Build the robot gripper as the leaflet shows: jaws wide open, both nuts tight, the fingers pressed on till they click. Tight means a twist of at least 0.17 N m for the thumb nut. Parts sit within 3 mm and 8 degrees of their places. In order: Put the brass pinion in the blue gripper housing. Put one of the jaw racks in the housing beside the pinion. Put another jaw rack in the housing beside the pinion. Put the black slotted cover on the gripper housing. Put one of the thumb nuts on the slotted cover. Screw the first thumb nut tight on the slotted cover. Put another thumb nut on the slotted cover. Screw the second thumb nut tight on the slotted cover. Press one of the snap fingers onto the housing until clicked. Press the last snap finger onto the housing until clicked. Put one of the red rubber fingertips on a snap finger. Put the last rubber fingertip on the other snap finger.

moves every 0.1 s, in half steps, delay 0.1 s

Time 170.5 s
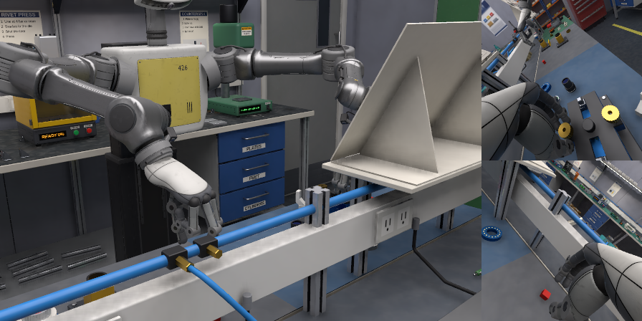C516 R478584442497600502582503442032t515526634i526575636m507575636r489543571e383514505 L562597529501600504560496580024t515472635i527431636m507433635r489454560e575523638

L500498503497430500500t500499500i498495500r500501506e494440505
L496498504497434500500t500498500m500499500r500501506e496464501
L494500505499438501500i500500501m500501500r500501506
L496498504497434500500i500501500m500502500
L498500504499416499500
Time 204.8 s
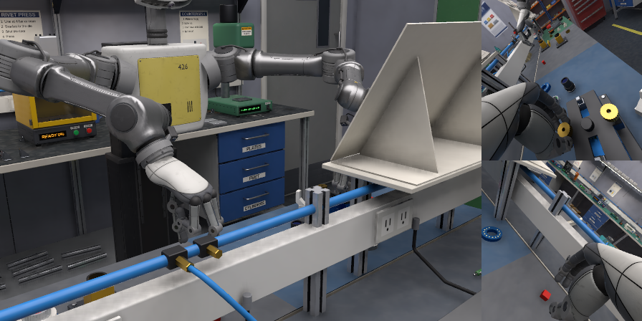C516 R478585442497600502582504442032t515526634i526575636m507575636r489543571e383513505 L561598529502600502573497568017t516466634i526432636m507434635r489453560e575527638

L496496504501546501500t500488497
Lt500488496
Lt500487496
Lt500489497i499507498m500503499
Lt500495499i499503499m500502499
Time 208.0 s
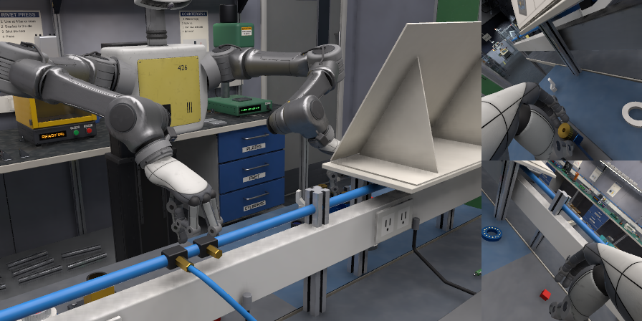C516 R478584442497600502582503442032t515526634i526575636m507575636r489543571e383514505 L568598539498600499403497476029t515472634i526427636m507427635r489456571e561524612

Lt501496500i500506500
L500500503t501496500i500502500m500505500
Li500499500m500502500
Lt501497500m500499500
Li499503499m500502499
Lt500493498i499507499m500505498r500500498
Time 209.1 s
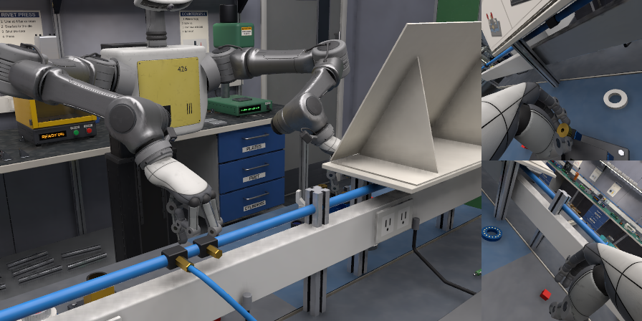C516 R478585442498600503582503442032t515526634i526575636m507575636r489543571e383515505 L569598536497600500404497527016t516466634i526433635m506434635r489456567e566521620

L501498504499618501500t501487496r500500497e543492588
L501498504497618503500t501487496r500499497e533490581
L501498504498620504500t500487496r500499497e521482562
L501498504500606503500t500487496r500499497e507468531
L500498503497582503500t500487497r500499498e493452501
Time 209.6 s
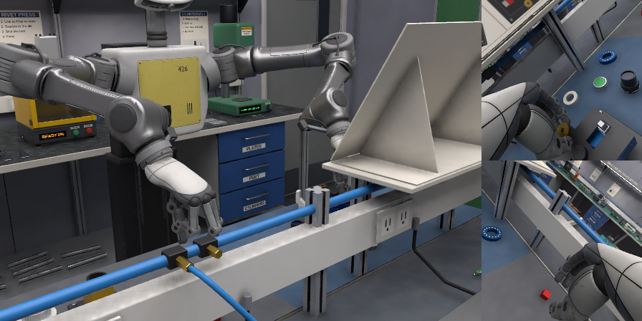C516 R478584442497600502582503442032t515526634i526575636m507575636r489543571e383515505 L567598530499600504475496597016t516466633i526433635m506434635r489455562e575517640

L500498503497562503500t500488497e484446479
L503498503499556501500t500487497r500498499e481456471
L503498500500556500500t500487496e492502480
L500498500500558500500t500487496e509562495
L499498501500562500500t500487496e516600499
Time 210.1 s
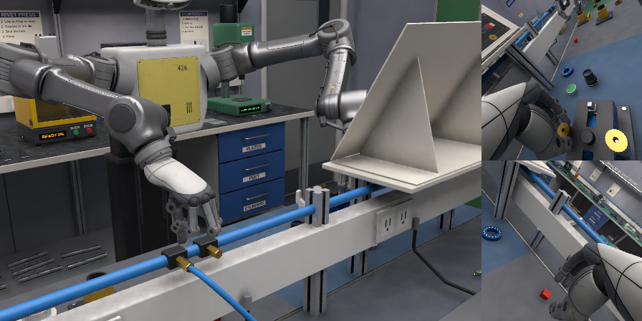C516 R478585442498600502582503442032t515526634i526575636m507575636r489543571e383514505 L564598529500600503530497595016t516467634i526434635m506434635r489453560e573507639

L501498501501566501500t500487496e506608489
Re507508499 L503498503501580501500t500487496m500505498e489598458
L500498503501600501500t500487496i498507498e467578419
L499498501500582503500t500487496
L497498503500540503500t499488497
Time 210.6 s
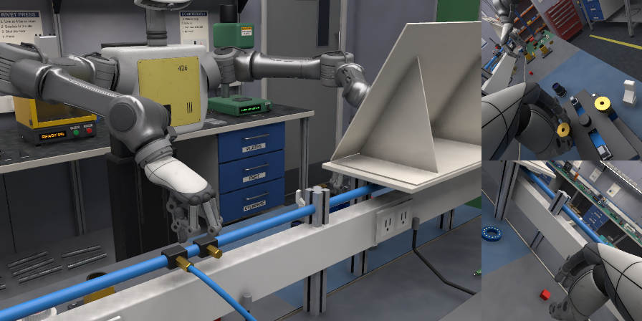C516 R478584442498600502582503442032t515526634i526575636m507575636r489543571e383515505 L560598530502600502585497552016t516466634i526433635m506434635r489453560e573529633

L498498504501510501500t500487496
Lt499487496
Lt499487496
Lt499488497i499507498
L500496503t500495499i499503499m500502499
Lt500501500i500499500m500499500
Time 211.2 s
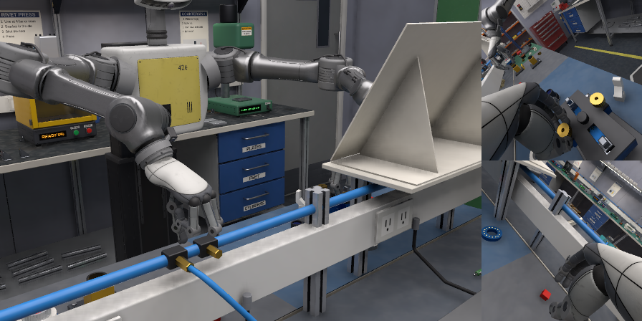C516 R478585442497600502582503442032t515526634i526575636m507575636r489543571e383514505 L559598530501600502590498544017t516467634i526433635m506434635r489453560e571532628

hold
L499496501501498499500i500499500m500499500
L501498501500466497500t500501500i500499500m500499500
L501498501500422497500t500502500i500498500m500498500e529468558
L501498507499406499500t499504500i500496500m500496500e530452565
L498496507497416500500t500502500e515434543
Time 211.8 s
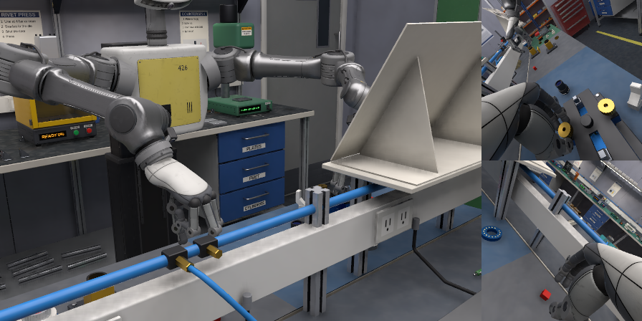C516 R478585442497600503582504442032t515526634i526575636m507575636r489543571e383514505 L562598529502600504569496572022t515469634i526430636m506431635r489453560e574528634

L497498503496426501500m500497500r500501503e497410514
L499498501497432500500m500498500r500501505e481396491
L498496504497438500500t500501500r500501506
L497496506497442500500t500501500m501499500r500501506
L497500508499442501500r500501505
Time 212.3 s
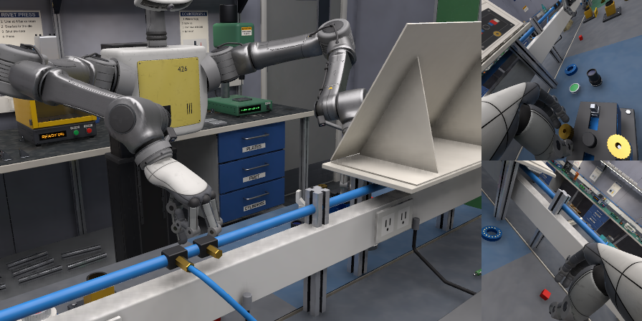C516 R478585442498600503582504442032t515526634i526575636m507575636r489543571e383515505 L565598529499600504515496599028t515471634i526427636m506427635r489454566e573507639

L498502507500436500500r500502504
L500500503499414499500r500502503e505546487
L497498500499394499500r500501502e493538463
L496498498497384497500e478526434
L493500501499382499500e464518416
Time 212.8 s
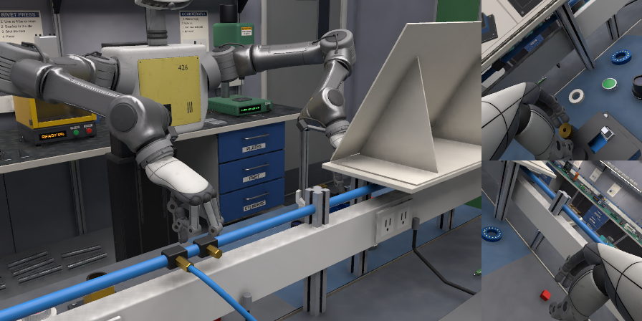C516 R478584442497600502582504442032t515526634i526575636m507575636r489543571e383514505 L569598532497600502444497583027t515471634i526427636m507427635r489457571e575514639

L496500501500382497500e453514404
L497498503503382497500e444516397
L499496501503382497500e438520400
L497498503504396499500e440524411
L496500504504438499500
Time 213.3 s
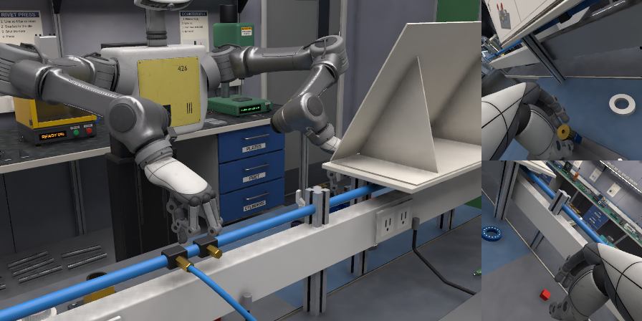C516 R478585442497600502582503442032t515526634i526575636m507575636r489543571e383515505 L569598537497600497400497493028t515472634i526427636m507427635r489456571e564518617

hold
hold
hold
hold
Li500501500m500501500
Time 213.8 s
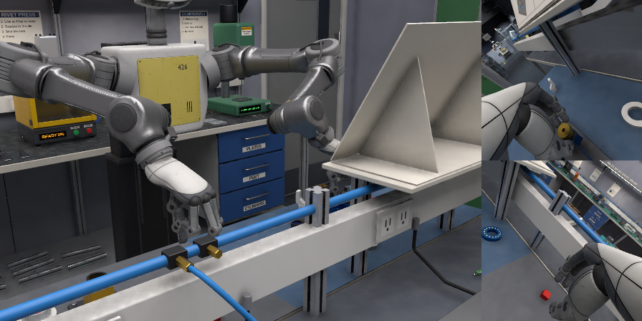C516 R478584442497600502582503442032t515526634i526575636m507575636r489543571e383514505 L568598539498600499403497476028t515472634i526427636m507427635r489456571e560520611

L500500503t500497500i500505500m500504500
Lt501496500i500506500m500505500
Li500506500m500505500
L500498503t501497500i500501499m500505500
Lt500497501m500505500
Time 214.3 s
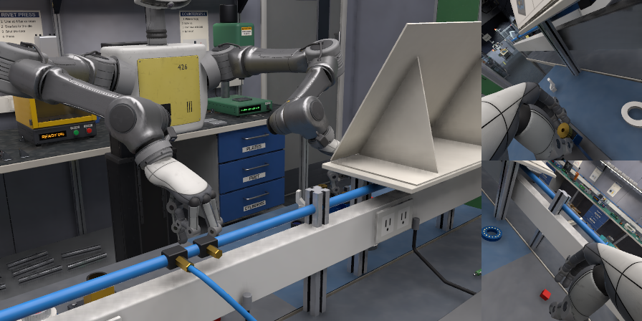C516 R478585442497600502582503442032t515526634i526575636m507575636r489543571e383514505 L568598539498600499403498476021t515469634i526432636m507432635r489456571e560520611

Lt500497499i499504499m500502499
L500498503500506500500t500492498i499507499m499503498r500500497
L501500501500546500500t501490497i499509499m499505497
L501500501499588501500t500492498i499507499r500500497
L501498504499612501500t500490497i499506498m500506498r500500497e553484582
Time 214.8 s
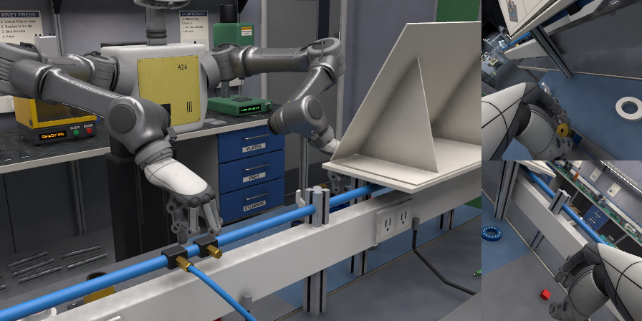C516 R478585442498600503582504442032t515526634i526575636m507575636r489543571e383514505 L569598537498600500400498496017t516467634i526434636m506433635r489456569e561520613

L503498506499618501500t501489497i499506498r500500497e551484589
L501498504499620501500t501487496i499507498m500506498r500500497e547490590
L501498504499618501500t501487496r500500497e540494585
L501498504497618503500t500487496i498507498r500499497e528488572
L501498504498614504500t500487497r500499497e514476544
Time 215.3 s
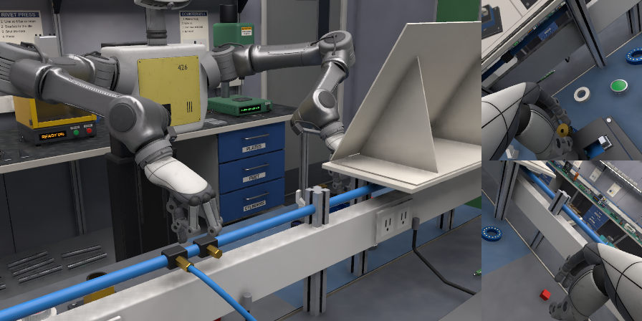C516 R478585442497600502582503442032t515526634i526575636m507575636r489543571e383514505 L568598531499600503446497584016t516467634i526435636m506434635r489456564e573515635

L501498504497592503500t500487497r500499497e499462514
L501498501497566503500t500488496r500499498e485450487
L503498503499552501500t500487496
L504498502499548501500t500487496r499498499e479466468
L504498499500550500500t500487497e498514486
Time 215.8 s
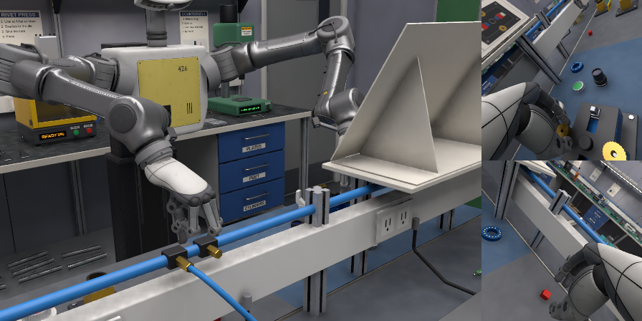C516 R478585442497600502582503442032t515526634i526575636m507575636r489543571e383515505 L565598529500600503513497599016t516466634i526434636m506434635r489455561e573505638

L503498500500556500500t500487497e518574502
L501498501500562500500t500487496e522610507
L503498503501566501500t500486496e510608493
L501498501501580501500t500486495
L501498501501600501500t499487496
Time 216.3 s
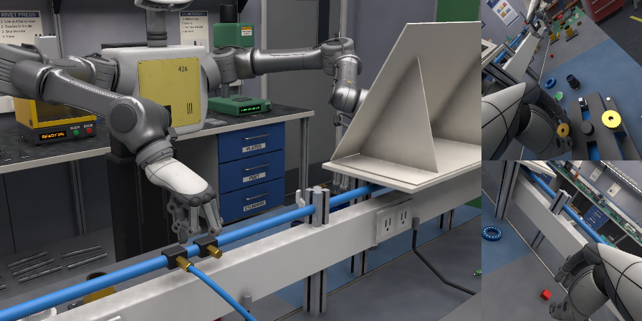C516 R478584442497600502582503442032t515526634i526575636m507575636r489543571e383515505 L562598529502600503562497579016t516466634i526434636m506434635r488453560e575520638

L499498501500582503500t499487496
L499498501500540503500t499488497i498509497
L499496501501510501500t499488496
Lt499487496
Lt499487496
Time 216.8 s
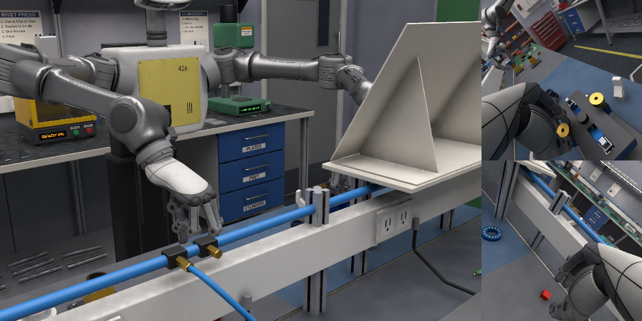C516 R478584442497600502582503442032t515526634i526575636m507575636r489543571e383515505 L559598530501600502590498544016t516467634i526434636m506434635r488453560e571530628

Lt499487496
Lt499487496
Lt498487496
Lt498487496
Lt498487496
Lt498487496
Lt498487496
Lt498487496
Lt498488496
Lt499494498i500504499m500502499
Lt500500501i500499500m500499500
L501496501t500501500
Lm500499500
Re510502499 L500498503500470500500t500501500i500499500m500499500e509488519
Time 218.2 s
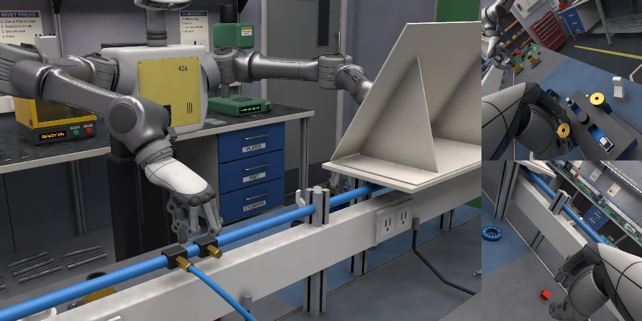C516 R478585442497600502582503442032t515526634i526575636m507575636r489543571e383515505 L559598530501600502590498544020t515468634i526432636m506433635r488453560e571530628

L500500503500424497500t500501500m500498500e527462554
L503498506500406497500t499504500i499496500m500496500e527446565
L498494507497416500500t500503500e515440546
L498496504496428501500t500501500e502432523
L497498503497432500500i500498500m500498500r500501502e491428502
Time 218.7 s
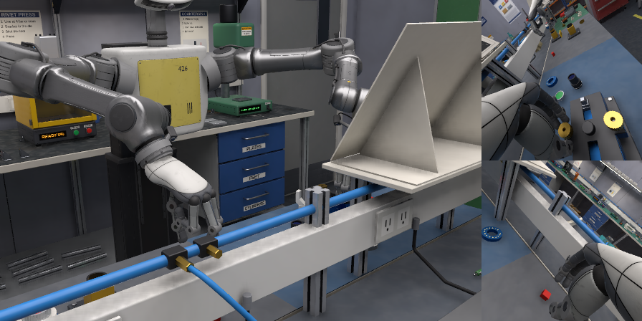C516 R478584442497600502582503442032t515526634i526575636m507575636r489543571e383514505 L563598529501600504549496587027t515472634i525428636m506429635r488453560e575520638

L498498504497436500500r500502505e486436494
L496498504499442501500r500501506e493472498
L494500505499444501500t500501500r501501506e505514506
L497500506499438499500m501499500r501501505e511538506
L500500506499418499500i500500499r501502504e507546496
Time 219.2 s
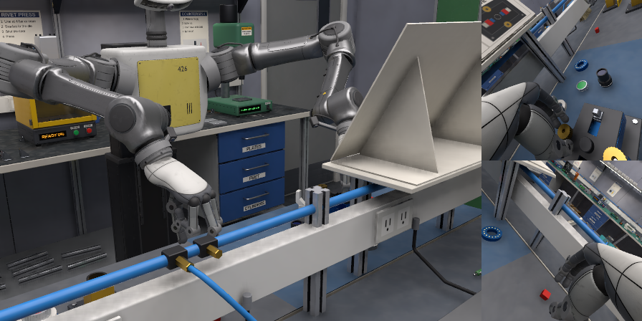C516 R478584442498600502582503442032t515526634i526575636m507575636r489543571e383515505 L566598529499600504496496600028t515471634i525427636m506428635r489455567e574509640

L500500503499396499500r500501503e494542467
L497500500499386499500e481530441
L496498498499384499500e468520421
L493498501500382497500r500500501e455516403
L494498503501382499500e446516400
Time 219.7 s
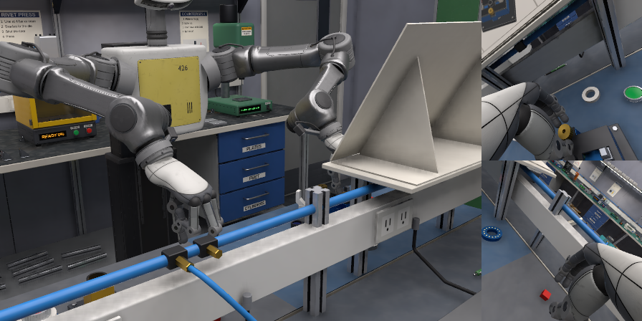C516 R478585442497600502582504442032t515526634i526575636m507575636r489543571e383514505 L570598534496600500417497556028t515471634i525427635m507427635r489456571e572517632

L496498501503382497500e438520397
L497500503504390499500e439526409
L497498503504428499500e456518440
L497500506
hold
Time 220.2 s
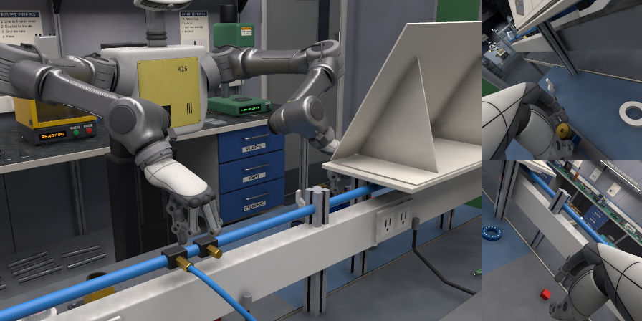C516 R478585442498600503582504442032t515526634i526575636m507575636r489543571e383515505 L568598538498600498403497476029t515472634i525427635m507427635r489456571e561521612

hold
hold
hold
Lt500497500i500502500m500503500
L500500503t501496500i500504500m500505500
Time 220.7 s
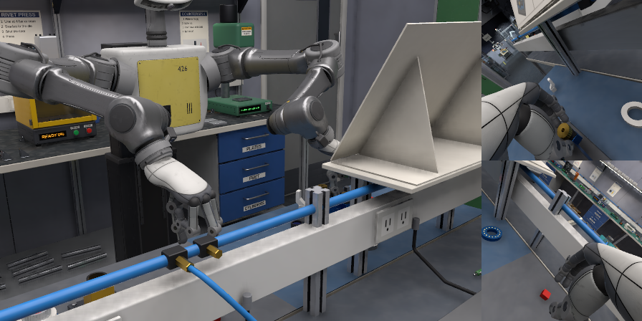C516 R478585442498600503582503442032t515526634i526575636m507575636r489543571e383514505 L568598538498600499403498476029t515472634i525427635m507427635r489456571e560521611

hold
Lt501496500i500504500m500505500
Li500504500m500502500
Lt500501500m499500500
Lt500497499i500501500m499502499
L500498503500506500500t501492498i500503499m500505498r500500497
L500498503500538500500t501490498
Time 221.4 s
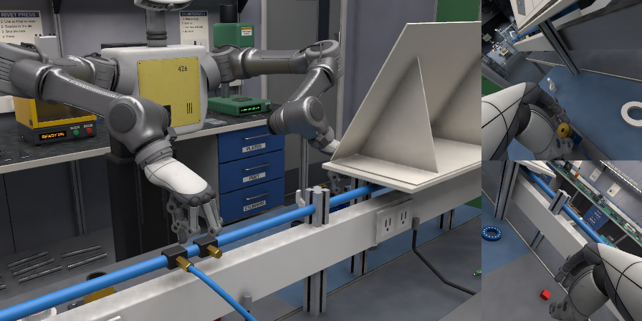C516 R478585442498600502582503442032t515526634i526575636m507575636r489543571e383514505 L568598539498600499403498476021t515468634i525432636m506431635r489456571e560521611

L503498503499576501500t500493499r500500497
L501498504499596501500t500492498r500500497e546484569
L503498506499600501500t501490497i499504499m500505498r500500497e545484573
L501498504499600501500t501489497m499505498r500500497e542490576
L503498503499600501500t501488496i499505498m499506498r500500497e538496577
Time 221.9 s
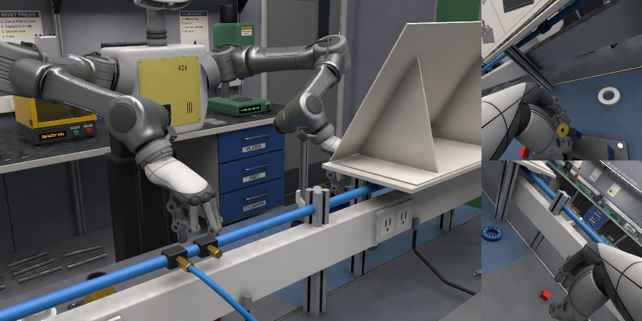C516 R478584442497600502582503442032t515526634i526575636m507575636r489543571e383514505 L569598535497600501407497537018t516466634i526432635m507433635r489456567e568518624

L503498503499600501500t501488496r500499497e531496569
L503496503497594503500t501487496i499506498m500507498r500499497e523492558
L503496503497562503500t501487497r500499497
Lt501487497r500499498
Lt501487497m500506498
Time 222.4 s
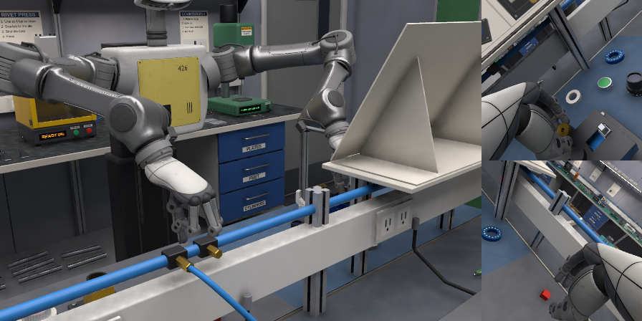C516 R478584442497600502582503442032t515526634i526575636m507575636r489543571e383514505 L568599531499600503460497592017t516466634i525432635m506434635r489455562e575515639

Lt501487496m500505498r500498499
L501498501497508500500t501483494i499508498m500507497
L501498501500542500500t503472489i498513496m500512495
L500500503501576501500t504466485i498517494m500515493e492458494
L500500500500580500500t504466485m500516493e478436476
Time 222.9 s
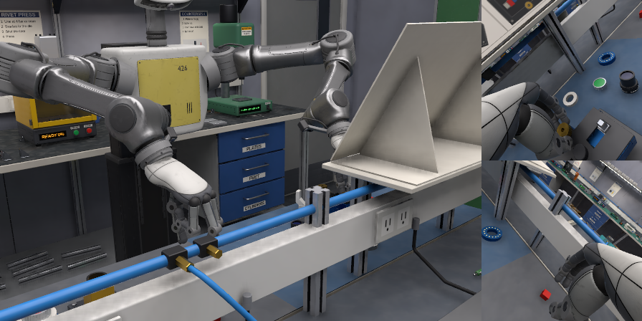C516 R478585442497600502582503442032t515526634i526575636m507575636r489543571e383514505 L567599530499600503473497596016t516465634i526433635m506434635r489453560e575514641

L501498501499564501500t503466485i497518493m500516492e472436463
L503496500500552500500t503466485e482474471
L499498499500548500500t503467485m499515493e502528490
L494498503499536501500t504466485i497519493m499512495e513548502
Lt504466484m499510495e508532500
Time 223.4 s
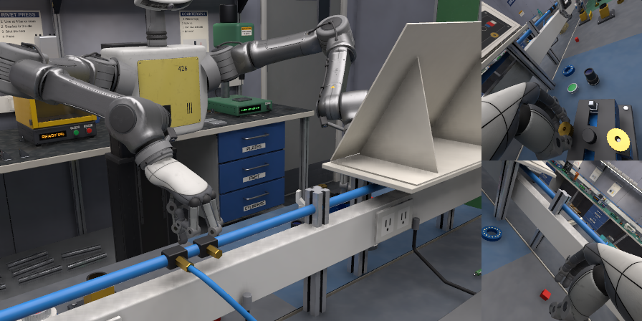C516 R478585442497600503582504442032t515526634i526575636m507575636r489543571e383515505 L565599529500600503528497596014t516465634i526432635m507438634r489453560e572506637

Lt504466485
Lt503466485
L493496501501502499500t503467485i496520492
L494498500501524499500t503466485e506550497
L496498501501554499500t504466485e509588492
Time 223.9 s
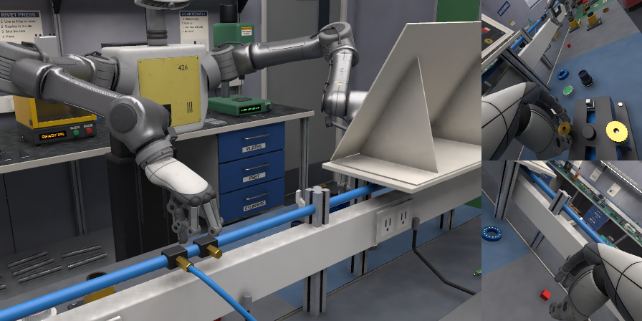C516 R478585442497600502582504442032t515526634i526575636m507575636r489543571e383514505 L564599529500600503535497594014t516465634i527432635m506438634r489453560e574509638

L496496501500578500500t504466485e498594472
Re510504499 L493498501501594501500t503467485i496521492m500509496e479582438
Re511506498 L490496504500594503500t503468485i495523491m500506497e465566421
L488496505501562504500t503469485m500503499
Lt503469486i496525491m500499501
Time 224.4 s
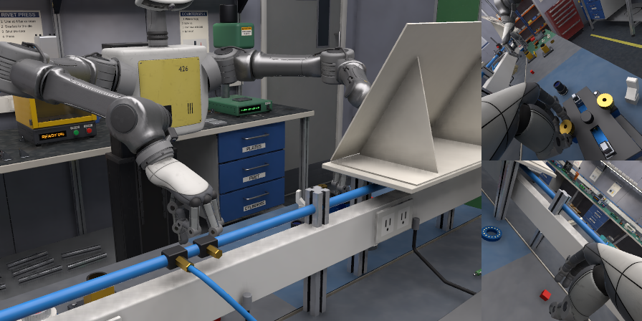C516 R478585442497600502582504442032t515526634i526575636m507575636r489543571e383514505 L561599529502600501584497554009t517462633i526430635m506445631r489453560e572527630

Lt503469486m500497502
Lt503469485i498525490
Lt501478491i498518494m500499501
L490496509t500493498i499506499m500499500
Lt500501500i500499500m500500499
Lm500499500
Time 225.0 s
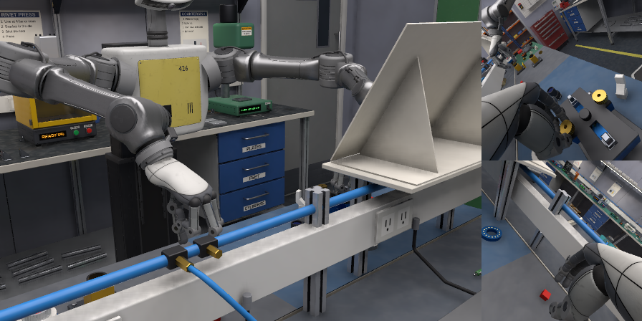C516 R478585442497600503582504442032t515526634i526575636m507575636r489543571e382514505 L561598529501600502589498545010t516463633i525429636m506445632r489453560e571529627

Lm500498500
L492496510t500499500i500499500m500497501
L492492510t500502500i500497500m501494501
L492478510t499507500i500493500m501484503r500502503
L492464510t499509500m502479503r500501505
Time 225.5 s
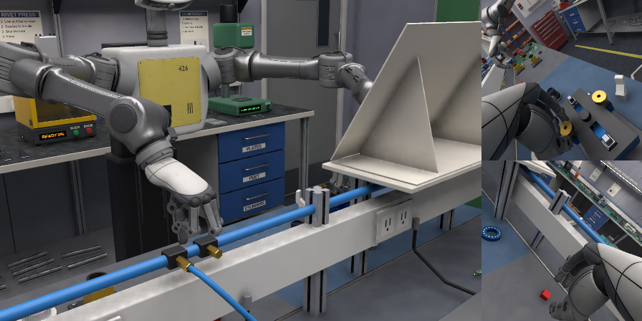C516 R478585442497600503582504442032t515526634i526575636m507575636r489543571e382514505 L560598529502600502590498545016t516466634i525426636m506442632r489453560e571529627

L494454508t499507500i501497499m502479502r500501506
L498458504t500503500i501501499m501491501r500501506
L501476501500500500500i501503500m500500501r500501505
Lm499505500r500502504
Li500503500m499504500r500501503
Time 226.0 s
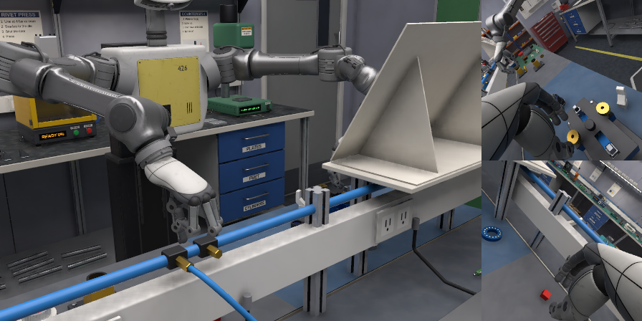C516 R478585442497600503582504442032t515526634i526575636m507575636r489543571e383514505 L559590530502600502590498544035t515474634i526423635m507423635r489456569e571525628

hold
hold
hold
L498496504
hold
hold
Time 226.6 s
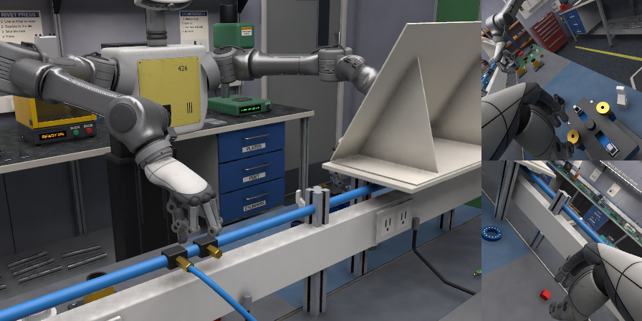C516 R478585442497600502582503442032t515526634i526575636m507575636r489543571e383514505 L559590530502600502590498544032t515474634i525426635m507426635r489456571e571525628

Lm500500501
Lt500501501i500497501m500501500
Lt498509502i498487502m499511493
Lt496522502i496477502m499521475
Lt496527500i495470499m500526456
Lt496527497i494475497m501516456
Lt497517497i496485497m501506474
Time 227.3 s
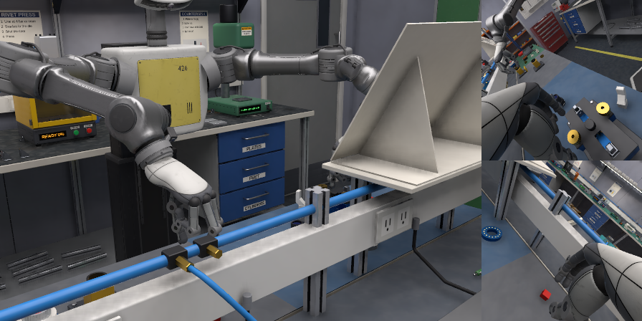C516 R478585442497600502582503442032t515526634i526575636m507575636r489543571e383514505 L559589530502600502590498544051t511493636i522403637m505447610r489456571e571525628

Li496494498m501500488
Lm500500495
Lt500501500
hold
hold
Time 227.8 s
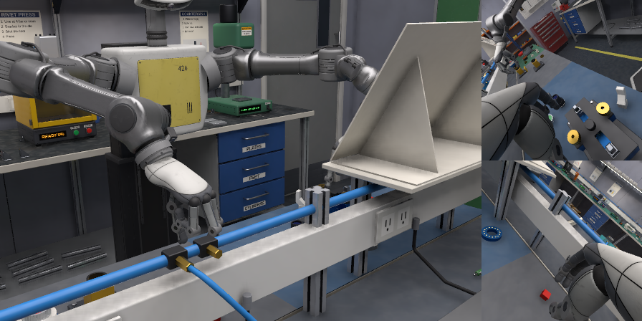C516 R478585442497600502582503442032t515526634i526575636m507575636r489543571e383514505 L559589530502600502590498544073t509510633i516388634m507453580r489456571e571525628

L484498518500488500500t501497501i500503501e509488519
L467500535500476500500t501494501i500509502
L451502556499464499500t502491501i500512501
L439506567499454499500t502490500i500513500
L432508573500450500500t502490500i500510500e518444581
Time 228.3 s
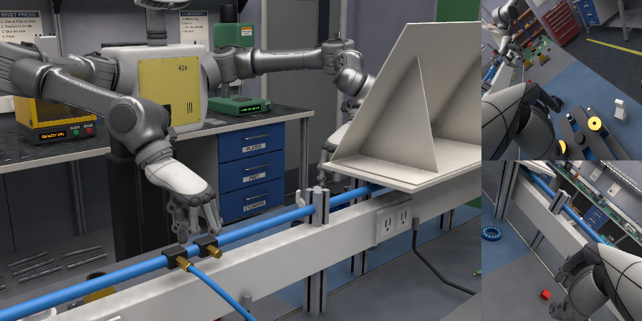C516 R478585442497600503582504442032t515526634i526575636m507575636r489543571e383514505 L553590537502600503580497560060t510503634i516399636m507453580r489456571e575520638

L430512572499450501500t502491500i500510500
L436518566499454501500t502490500i500510500
L445520556499462501500t502490500i500511500
L460524542498474504500t502490500i500511500
L473526527498484504500t502490500i500511500
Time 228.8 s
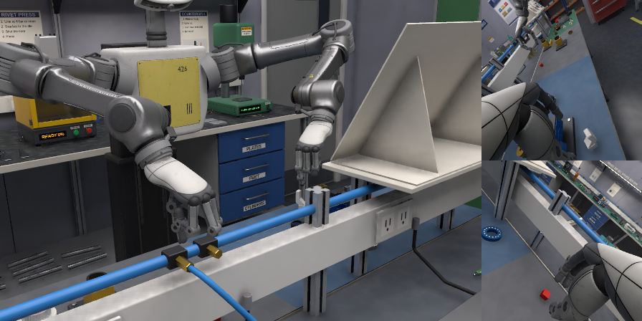C516 R478584442498600503582503442032t515526634i526575636m507575636r489543571e383515505 L540594552502600503550497586037t512488634i516415636m507453580r489456571e578507655

L488518514t502491500i500505500
Lt501492500i500504500
Lt499501500i500504500
L497498503t500490498i501517497m500500498r500500498
Lt500500499i500501500m500500501r500501500
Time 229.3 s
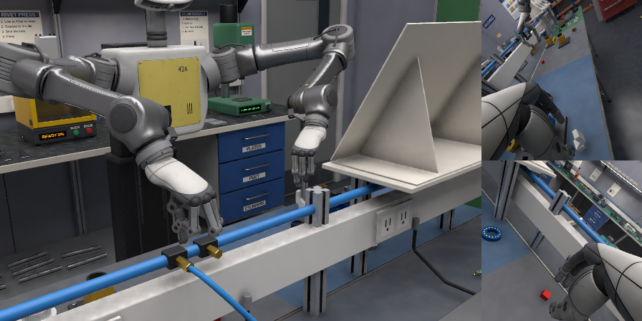C516 R478585442497600502582504442032t515526634i526575636m507575636r489543571e383515505 L538597554500600503546498589023t514478634i517424636m507453580r489456571e579511658

L499502501t500499500i500498500m500500501r500500501
L500520503t500501501i499492501r500500501
L499538501500502500500
L500550500
L500550500
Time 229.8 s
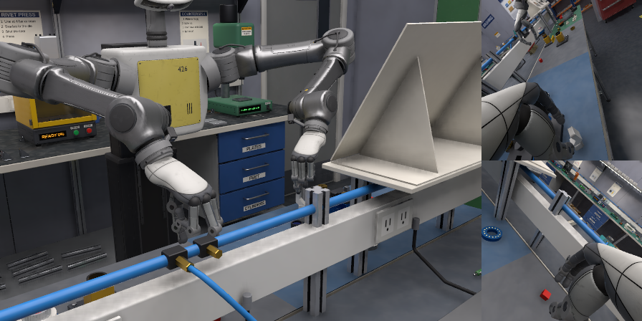C516 R478584442497600502582503442032t515526634i526575636m507575636r489543571e383515505 L538603554500600503547498588019t514475634i516425635m507453580r489457571e579514658

L500542503
L498528504
L498514504
L500504503
hold
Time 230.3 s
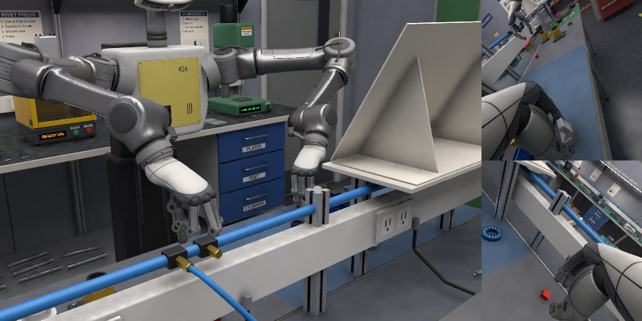C516 R478585442497600502582503442032t515526634i526575636m507575636r489543571e383515505 L538611554500600503547498588019t514474634i516425635m507453580r489457571e580521656

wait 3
Lt501496500i500503500
L500500503t501495500i500504500
Lt501495500i500504500
Lt501496500i500505500
Lt501497500i500504500
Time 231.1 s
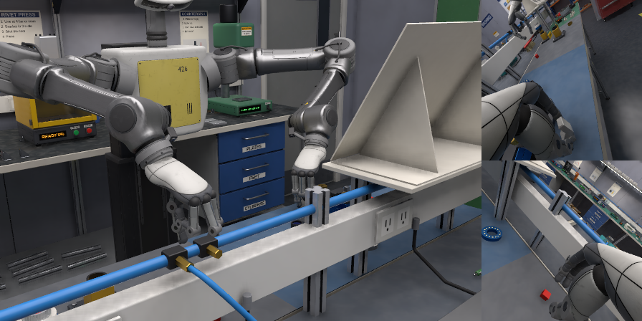C516 R478585442497600502582503442032t515526634i526575636m507575636r489543571e383515505 L538611554500600503547498588012t515469634i517428635m507453580r489457571e580522656

Lt501497500i500505500
Lt500497500i500505500
Lt500497500i500505500
Lt500496500i500505500
hold
